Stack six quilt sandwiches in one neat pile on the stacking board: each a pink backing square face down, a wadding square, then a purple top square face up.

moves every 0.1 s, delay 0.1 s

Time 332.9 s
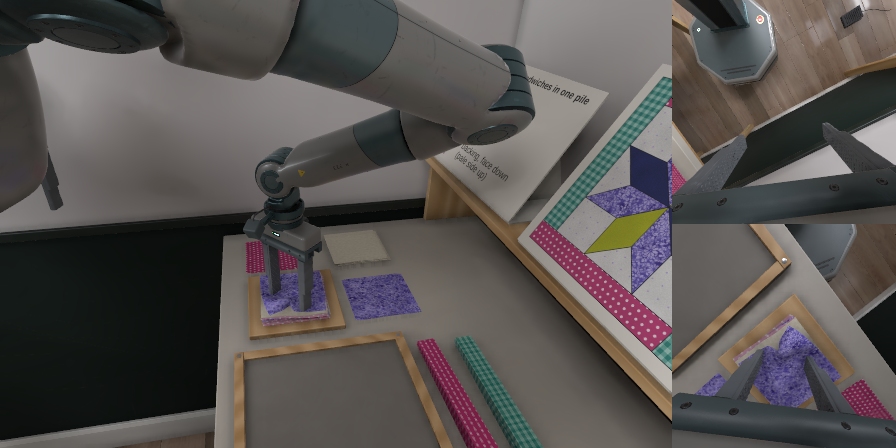C531 R479644418501600501422500562073e546536385 L350605442500600499401501516128e282569402

hold
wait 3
R500494499
R500489498499500500497
R500487498499498500496
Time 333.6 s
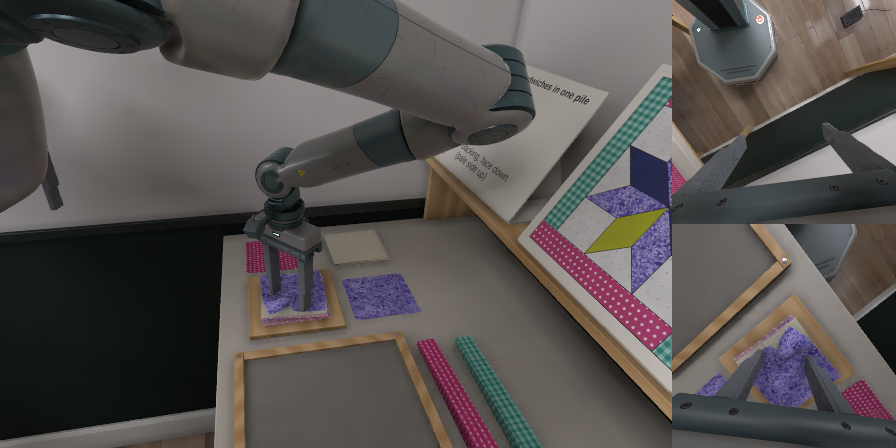C531 R479644418501600501422500562069e546535385 L350605442500600499401501516128e282569402

R499488498500496500500
R499490498500491500500
R500491498500487500500
R500492498500483500500
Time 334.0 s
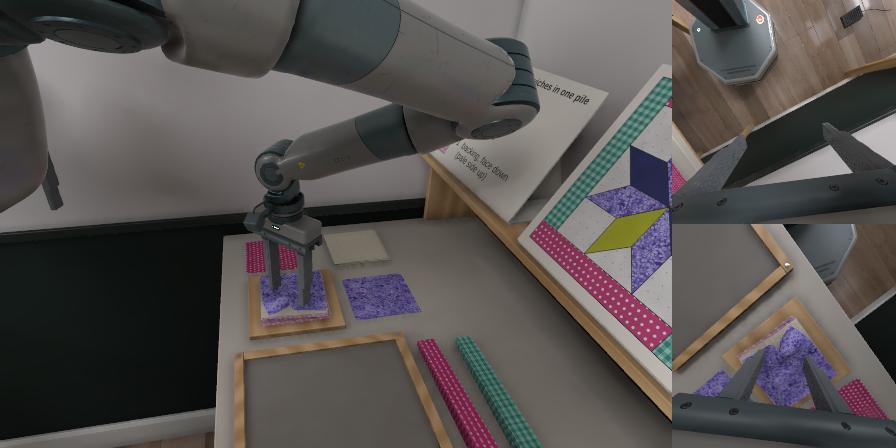C531 R479640417501600500418500558065e547533385 L350605442500600499401501516128e282569402

R500492498500479500500
R500494498500477500500
R501496498500476500503
R500498497500477500500
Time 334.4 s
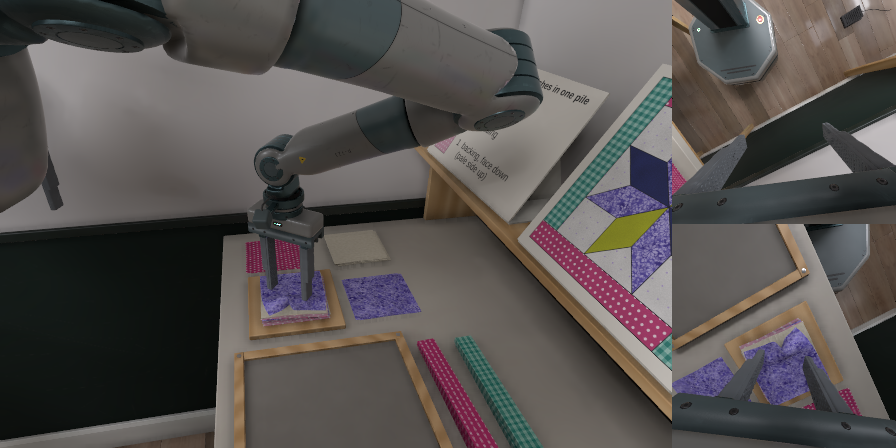C531 R479638417501600500408500538066e547530386 L350605442500600499401501516128e282569402

R500498497500478500492
R500499496500478500500
R499499496500479501500
R499500496500479500500e498492507
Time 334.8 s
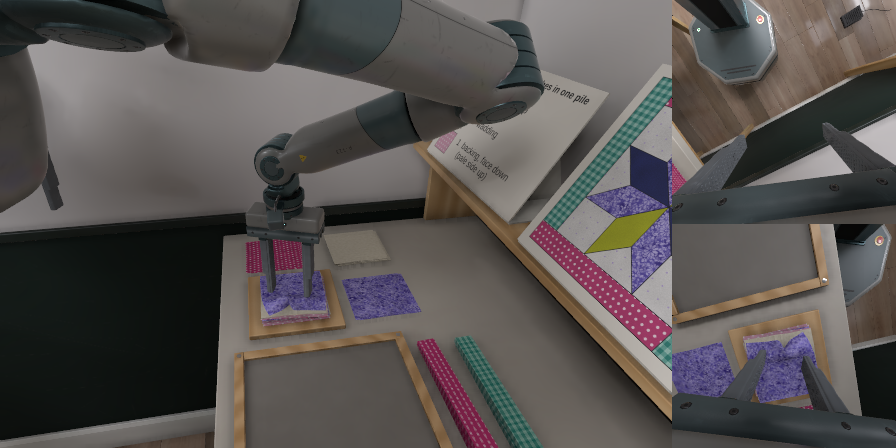C531 R480638416500600500401500515060e547529387 L350605442500600499401501516128e282569402

R499499496500479500497
R499499497500479500500
R499500496500479500500
R500500497500480500500
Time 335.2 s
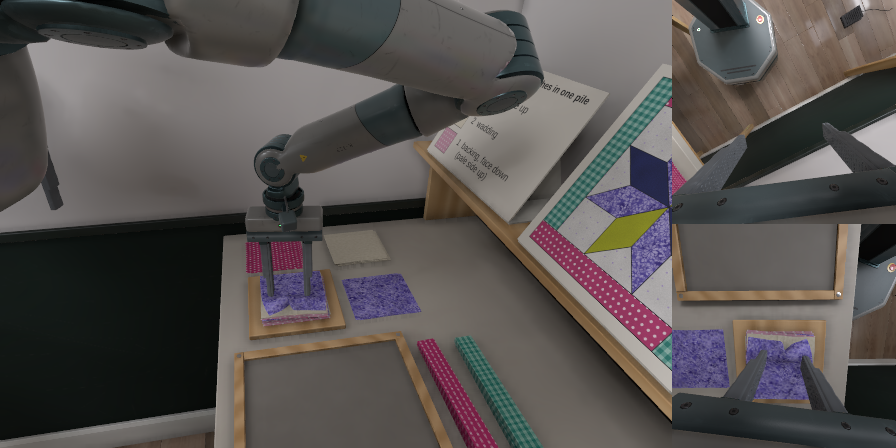C531 R479638415500600500400500492057e547526389 L350605442500600499401501516128e282569402

R500500497500481500500
R500500498500482500500
R500502498500482500500
R500504498500483500500
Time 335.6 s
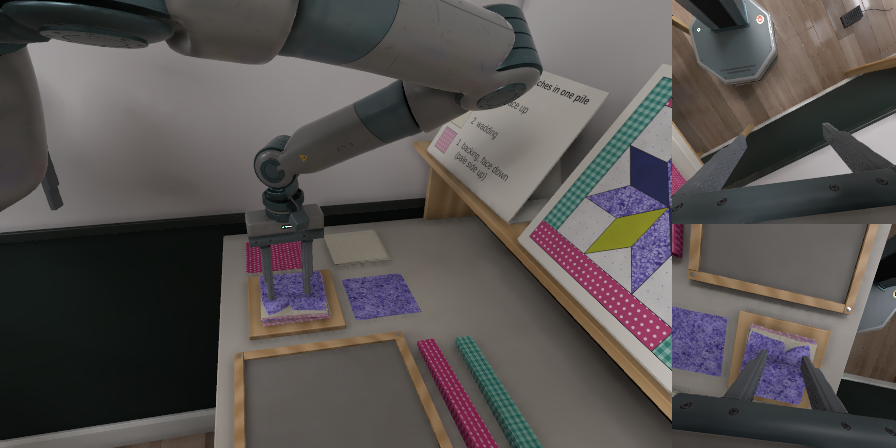C531 R479638415500600500404500471057e546525390 L350605442500600499401501516128e282569402

R500507499500484500500
R500511499500488500500
R500513499500492500500
R500510499
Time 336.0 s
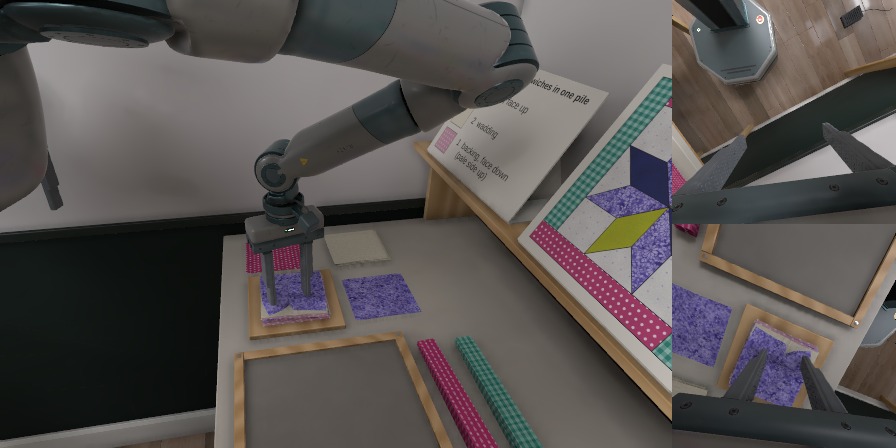C531 R480641415500600500410500456057e545526391 L350605442500600499401501516128e282569402

hold
R501502499500500500497
R500500499500500500500
hold
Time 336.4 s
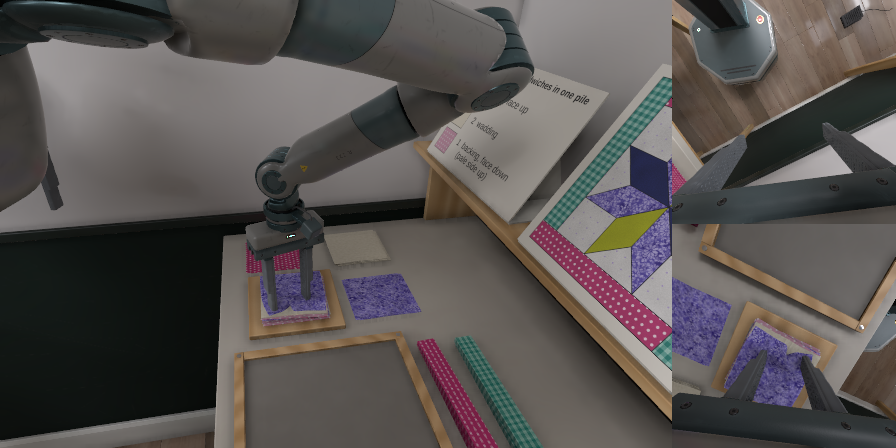C531 R480643415500600500411500454054e545527391 L350605442500600499401501516128e282569402

R500499499
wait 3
R499500499500500500505
hold
R499500500
R500500500500500500496
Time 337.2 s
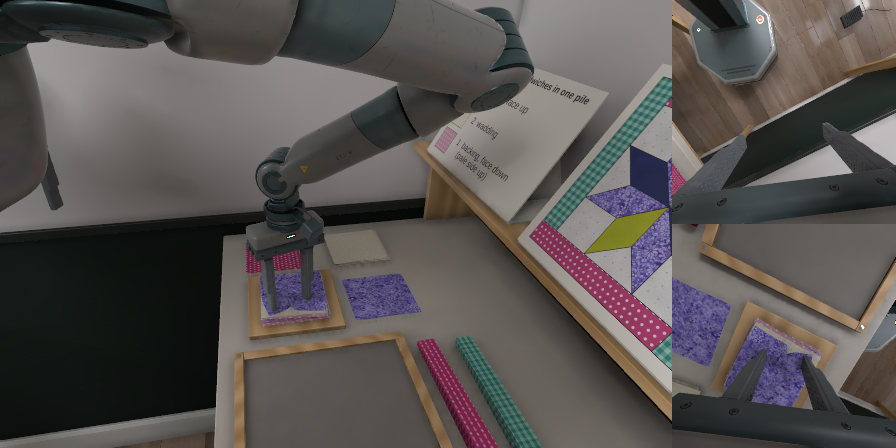C531 R480643415500600500411500454059e545527391 L350605442500600499401501516128e282569402

hold
hold
R500500499
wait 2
R500500499500500500504
